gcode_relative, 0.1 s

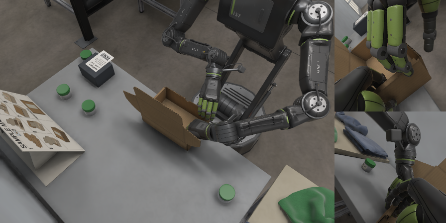R 430 97 869, 37 21 -91, 79 44 42, 49, tips 15 15 124, 22 79 125, 4 79 125, -13 79 121, -27 81 109. L 523 111 819, 0 -1 -100, 1 100 -1, 6, tips 16 -47 122, 21 -68 125, 4 -68 125, -12 -67 121, -27 -66 109. Base. Camera 959 356 1801, -38 -36 -85, -66 75 -2

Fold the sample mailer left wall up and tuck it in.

T1 G91 G1 X0.5 Y-3.2 Z0.1 A0.2 B-0.3 C1.3 S48.7
T2 G91 G1 X0.0 Y0.0 Z0.0 A0.0 B0.0 C0.0 S0.2
